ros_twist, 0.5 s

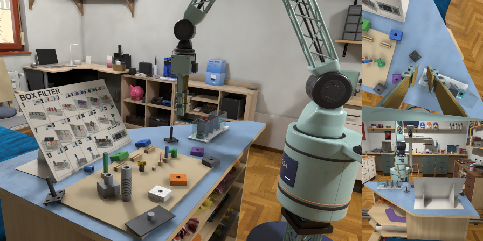R 577 -202 150, -2 -2 -100, -39 -92 2, 32. Base. Camera 751 1013 465, -14 -95 -29, -99 13 6

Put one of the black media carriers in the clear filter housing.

twist: {linear: {x: 0.068, y: 0.045, z: -0.031}, angular: {x: 0.00, y: 0.01, z: 0.10}}
gripper: {position: 0.032}
cmd_vel: {linear: {x: 0.000, y: 0.000}, angular: {z: 0.000}}
